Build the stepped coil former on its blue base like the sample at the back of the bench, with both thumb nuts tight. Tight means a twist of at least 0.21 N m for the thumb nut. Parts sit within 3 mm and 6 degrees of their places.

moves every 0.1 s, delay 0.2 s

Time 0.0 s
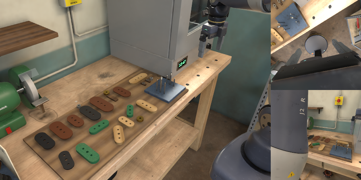C536 R581614472500600500580500561110e608534395

hold
B503503504
B511512514
R499500500 B521524527
B530535538
B534540544
B535541546
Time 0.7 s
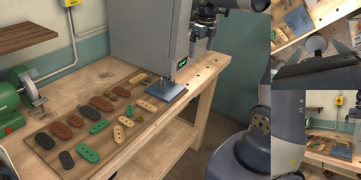C536 R565614470500600500576500565110e599534395

B534539544
B529533537
B520523525
B509511513
hold
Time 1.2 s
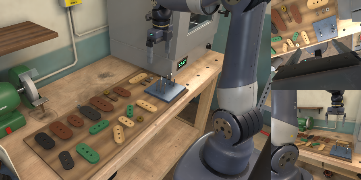C536 R522614461501600500565500576110e567534391

hold
hold
hold
hold
hold
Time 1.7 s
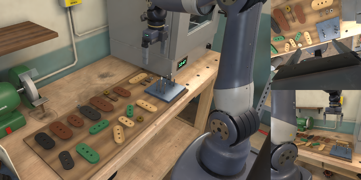C536 R520614459500600500564500577110e563534390

R499504505500496500460
R497510510500492500460
R494516515500487500460
R493520518500482500460
R493520519500481500460
R494518519500481500500
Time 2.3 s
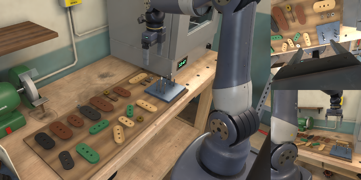C536 R518618463500600500555500584092e561535395

R495518517500481500500
R494517517501481501500
R494517516501480501500
R495516516500480500500
R495516516500481500500
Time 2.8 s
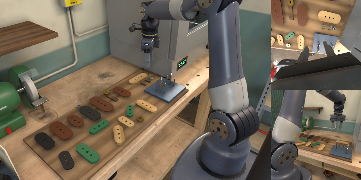C536 R514629473500600500521500598052e555540406

R495515516500481500500
R495516515500481500500
R494516515501481500500
R494516516501481501500
R494517516500481500500
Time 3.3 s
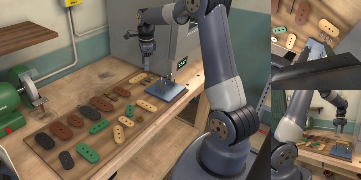C536 R511638482501600499484501599052e550545415

R494517517500481500500
R493517517501481500500
R493518517501481501500
R493519517500481501500
R493521517500482500500
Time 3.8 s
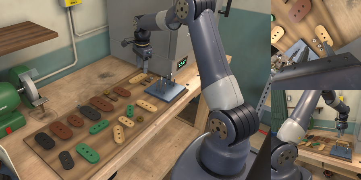C536 R507647492501600500449500586052e545553425

R493522516500484500500
R496519511500490500500
R499513505501496500500
R501506501
R501501499
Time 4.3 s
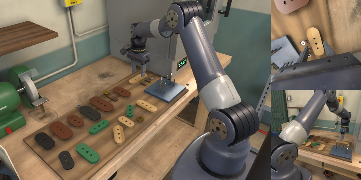C536 R503659500501600499426501567052e540563434

hold
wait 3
R501498499
hold
hold
hold
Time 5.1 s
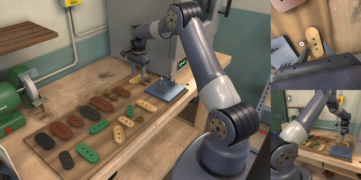C536 R503660500500600500425500567052e540564434

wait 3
R501505500
R502510500
R502510500
R502508500
R501506499
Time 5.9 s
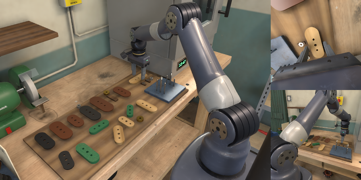C536 R504663501500600500426500567052e540565435

R501504499
R501502499
hold
hold
R501499499500500501460
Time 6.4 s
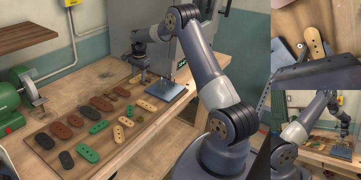C536 R504666501500600500426500567052e539566436

R501499499500500501460
R501499500500500500460
R500499500500499500490
R500499499500499500490
R500499499500500500490
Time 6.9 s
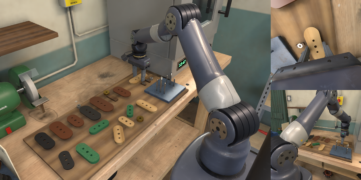C536 R504666501500600500425500567045e540566436

hold
R501499499
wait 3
R501492499
R502485498500502500500
R506478493500508500500
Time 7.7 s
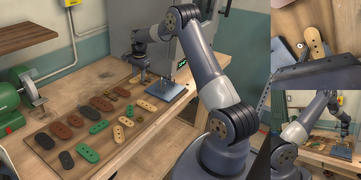C536 R504666501500600500425500566045e540566436

R511476488500514500500
R513478485500517500500
R513483484499518500500
R512485484499519500500
R512485485500520500500
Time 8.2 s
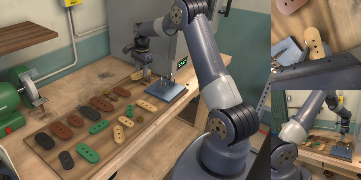C536 R508656496500600500438500579045e543558430

R512486486500519500500
R512486486500519500500
R512486486500519500500
R512486486500519499500
R511486486499519499500
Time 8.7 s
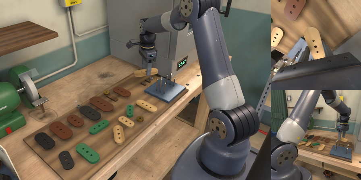C536 R514648489500600500471500596045e549550422

R510486486499519500500
R510487486500519500500
R511489486500519500500
R511491486500519500500
R511493486500519500500
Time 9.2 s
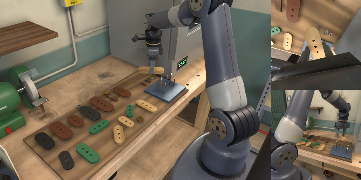C536 R520641481500600500507500600045e554544414

R511495486500520500500
R511497485500519500500
R512498485500519500500
R513499485499519500500
R512501486499515500500
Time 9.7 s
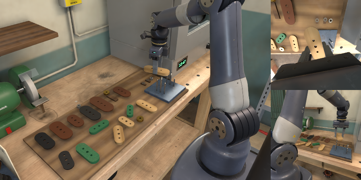C536 R525638474500600500543500590045e558539406

R509502489500511500500
R505502494500506500500
R502502498
hold
R500501501
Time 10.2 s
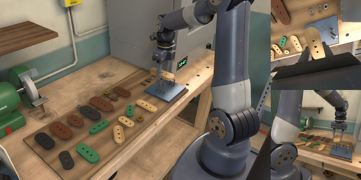C536 R531639467500600500564500577045e561537401

hold
hold
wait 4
R501501498
R500502497
R500503498
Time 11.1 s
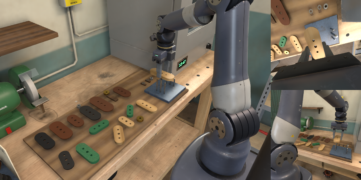C536 R531639468500600499564500577045e561537402

R500504499
R500504499
R500504499
hold
R501501499500500500500
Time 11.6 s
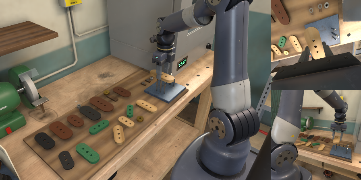C536 R530641467500600500564500577045e561537402

hold
hold
R501504499
R501509499
R501514499
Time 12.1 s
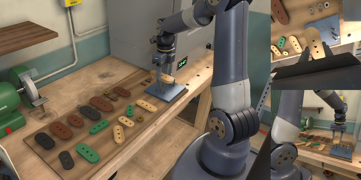C536 R530642467500600500564500577045e560537402

R501517500
R501522500
R502526500
R502528500
R502526500
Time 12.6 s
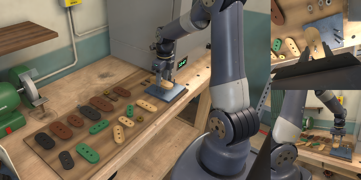C536 R531652467500600500564500577045e559539407

R501519499
R501512499
hold
R501501500
hold
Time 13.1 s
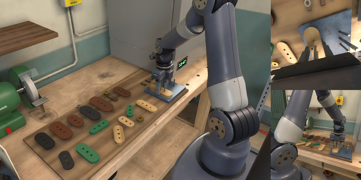C536 R531662467500600500564500577045e556543413

hold
R499500496
R496500493
R494500491
R493500489
R497500493
